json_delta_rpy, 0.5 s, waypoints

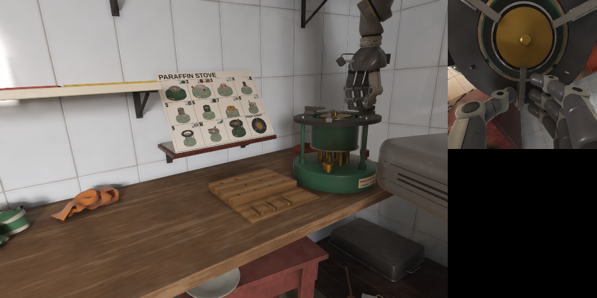R 536 -92 264, 6 -1 -100, 99 -14 6, 22, tips 0 -24 176, 30 22 178, 0 22 178, -30 22 178. Base. Camera -228 487 355, 96 -12 -25, -14 -99 -6

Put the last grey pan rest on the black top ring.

{"arm": {"position": {"x": -3.7, "y": 2.8, "z": 36.4}, "rotation": {"roll": 0.0, "pitch": -0.1, "yaw": 0.3}, "thumb": {"thumb_x": 0.0, "thumb_y": -2.0, "thumb_z": 0.0}, "index": {"index_x": 0.0, "index_y": 2.1, "index_z": 0.0}, "middle": {"middle_x": 0.0, "middle_y": 2.1, "middle_z": 0.0}, "ring": {"ring_x": 0.0, "ring_y": 1.5, "ring_z": 0.0}}, "base": {"forward": -0.1, "left": 0.0, "turn_left": 0.0}}
